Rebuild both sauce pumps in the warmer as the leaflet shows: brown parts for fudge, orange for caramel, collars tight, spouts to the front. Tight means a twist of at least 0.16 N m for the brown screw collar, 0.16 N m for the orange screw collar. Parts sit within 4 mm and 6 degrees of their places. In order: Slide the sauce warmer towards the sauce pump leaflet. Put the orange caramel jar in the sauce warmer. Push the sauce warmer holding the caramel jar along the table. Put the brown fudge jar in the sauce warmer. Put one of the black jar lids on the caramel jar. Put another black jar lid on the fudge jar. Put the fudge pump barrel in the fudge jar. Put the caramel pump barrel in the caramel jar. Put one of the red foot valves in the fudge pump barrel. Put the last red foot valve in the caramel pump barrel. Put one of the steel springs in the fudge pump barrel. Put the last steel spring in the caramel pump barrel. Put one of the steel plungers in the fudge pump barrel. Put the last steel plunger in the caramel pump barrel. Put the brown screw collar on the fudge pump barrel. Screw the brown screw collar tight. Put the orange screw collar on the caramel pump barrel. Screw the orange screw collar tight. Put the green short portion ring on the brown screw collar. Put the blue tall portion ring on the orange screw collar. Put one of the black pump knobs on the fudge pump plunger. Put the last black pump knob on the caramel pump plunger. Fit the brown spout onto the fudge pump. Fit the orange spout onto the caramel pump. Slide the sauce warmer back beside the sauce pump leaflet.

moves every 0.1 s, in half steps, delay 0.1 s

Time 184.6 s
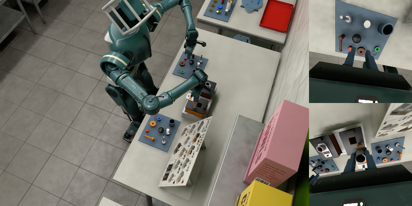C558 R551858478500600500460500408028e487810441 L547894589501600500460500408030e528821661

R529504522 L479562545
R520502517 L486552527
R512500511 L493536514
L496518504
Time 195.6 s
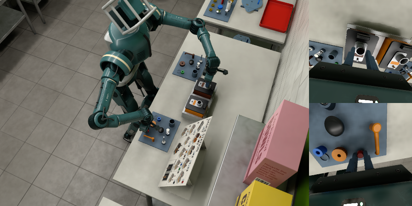C558 R475913451499600499460499408019e417820421 L572878517501600500460500408031e554824590

R500472500 L499480502
R502450501 L496472512
R505430503 L494472524
R516422508 L493484539
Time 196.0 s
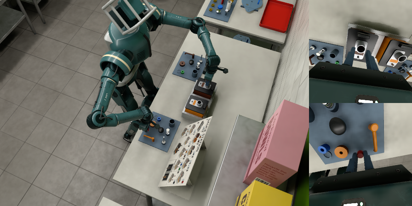C558 R475905451499600499460499408019e413817422 L572874519501600500460500408031e555822593

R529422513 L492500552
R541428516502500501500 L492510556
R549432518 L492510556
R556436522 L493510555500500500500
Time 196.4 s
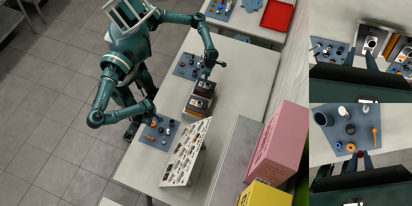C558 R482888454499600500460500408019e418816421 L570873530501600500460500408031e555822605

R562442523500498500500e571498489 L493510557
R570456526 L493510557
R577468530 L492510559
R580480532 L492512556
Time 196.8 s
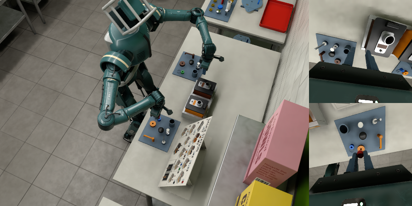C558 R496876459499600500461500408019e436816419 L569876543501600500460500408031e554824618

R582488533 L492516556
R582490533 L493518555
R582490533 L494518555e482496554
R580490532e581494526 L492518556
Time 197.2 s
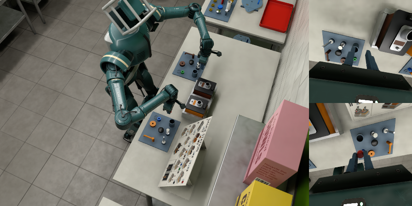C558 R514873467499600500461500408019e456817423 L567879555501600500460500408031e550824630

R583492531 L492518556
R582492533 L493520557
R584490534 L494520555
R584490534 L494526551
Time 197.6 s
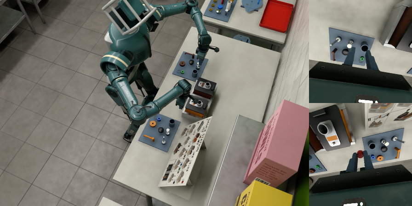C558 R533871474499600500461499408019e474816431 L565883568501600500460500408031e544824641

R582496533 L495532545
R579504531 L497542532
R571512527 L500546518
R554512518 L500536509
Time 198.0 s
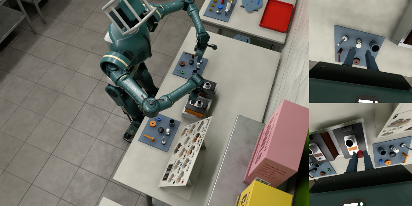C558 R548871480499600500461499408019e485816440 L564890576501600500460500408031e541825646

R535508511 L497522505
R515502505 L498512504
hold
L500500500
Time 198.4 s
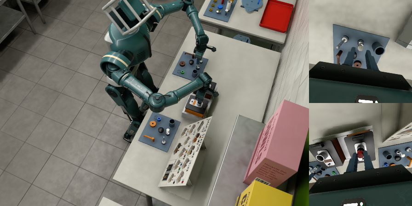C558 R557872483499600500461500408019e491817446 L564896577501600500460500408031e540827647

R501500498
R500502500
R498506499 L499504497
R497508496 L499508497
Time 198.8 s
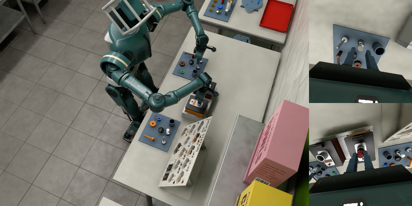C558 R557873483500600500461500408019e491817446 L564896577501600500460500408031e540827647

R499508497 L499512497
R500508500 L501512498
R500508500 L500512500
R500508500 L500512500
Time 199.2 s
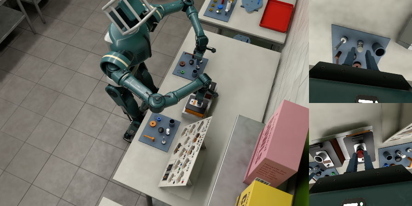C558 R556874483499600500461500408019e491818446 L564898577501600500460500408031e540828646

R498508499 L500510500
R498508499 L500510500
R501508498 L500512500
R500508500 L500512500
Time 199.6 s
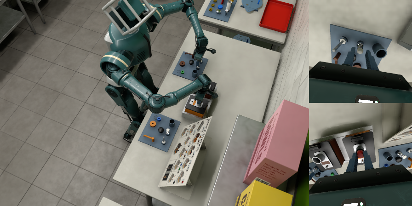C558 R556876483499600500461500408019e491819446 L564901577501600500460500408031e540829646

R500508500 L500512500
R500508500 L500512500
R500508500 L500510500
hold
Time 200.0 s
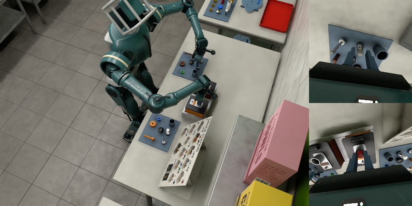C558 R556878483500600500461500408019e491820446 L564903577501600500460500408031e540830646

hold
R500500500500500500515 L500500500500500500468
R500500500500500500513
hold
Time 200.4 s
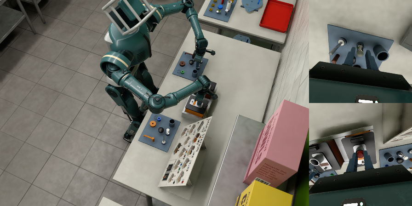C558 R556878483499600500461500408027e491820446 L564904577501600500460500408022e540830645

hold
hold
hold
R502488501 L500486500
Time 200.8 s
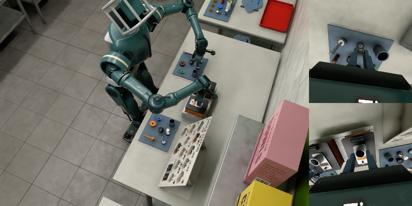C558 R556878483499600500461500408032e491820446 L564904577501600500460500408017e540830645

R498476499 L500470500
R482474486 L499446497
R463480472 L497428492
R447492462 L502420479e513470491
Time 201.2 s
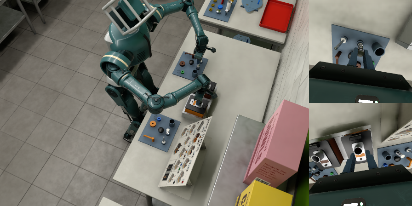C558 R552873480500600500461500408032e487818442 L564893576501600500460500408017e540826647

R439504456 L506420465
R436512454 L507424452
R436514454500502500500 L507430445
R438516455 L508434439
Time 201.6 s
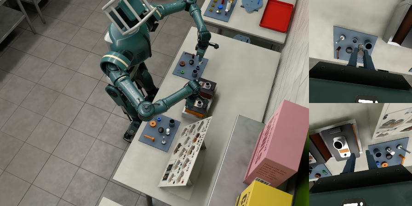C558 R540875471500600500461500408032e478818434 L565878568501600500460500408017e544822642

R438518455 L508442435
R439518453 L508454430
R437518452 L509464421
R439522453 L511472416498500499500
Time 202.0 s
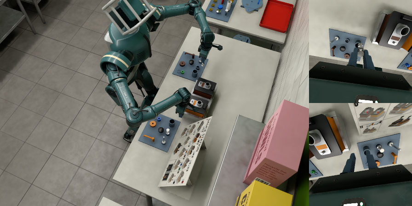C558 R525879460500600500460500408032e458819424 L567865551500600500460500408017e553819624

R438528455e429496480 L513478412
R438530455 L512484410
R441532457 L512492410
R455544466 L511502412
